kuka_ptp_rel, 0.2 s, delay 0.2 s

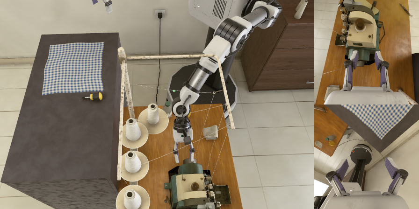R joints 152 6 78 0 -74 0, 584 -277 468, 0 9 -100, -5 -99 -9, 96. L joints 114 2 65 -63 -35 96, 777 374 200, 42 51 -75, 75 -66 -3, 46. Torso joints 657. Camera 1110 535 1196, -38 -36 -85, -68 73 0

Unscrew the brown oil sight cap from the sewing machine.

R: PTP_REL {A1 -0.03, A2 0.07, A3 -0.03, A4 -0.04, A5 0.00, A6 -0.03}
L: PTP_REL {A1 -2.51, A2 2.16, A3 -4.35, A4 -2.47, A5 0.62, A6 -0.36}
